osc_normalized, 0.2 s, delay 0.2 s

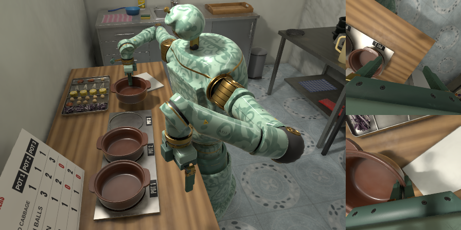R 284 -405 105, 1 1 -100, -28 -96 -1, 8. L 400 421 253, 0 0 -100, 0 100 0, 110. Base. Camera 613 823 794, -35 -72 -60, -89 45 -1

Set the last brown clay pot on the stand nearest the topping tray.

[0.106, 0.194, 0.002, 0.000, 0.004, -0.021, 1.00, 0.000, 0.000, 0.000, 0.000, 0.000, 0.000, -1.00, 0.000, 0.000, 0.000]
